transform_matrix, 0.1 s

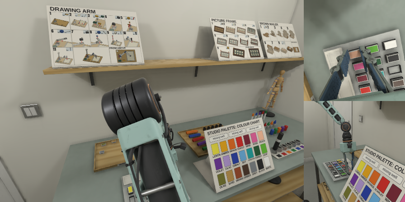R 450 -160 50, 0 -24 -97, -100 0 0, 29. Base. Camera 8 105 667, 87 -30 -39, -33 -95 0
matrix: -0.004 -1.000 -0.004 0.450 -0.972 0.005 -0.237 -0.160 0.237 0.003 -0.972 0.050; gripper: 0.029
base: 0.000 0.000 0.000

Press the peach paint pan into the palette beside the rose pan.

matrix: -0.004 -1.000 -0.003 0.450 -0.972 0.004 -0.237 -0.160 0.237 0.002 -0.972 0.046; gripper: 0.019
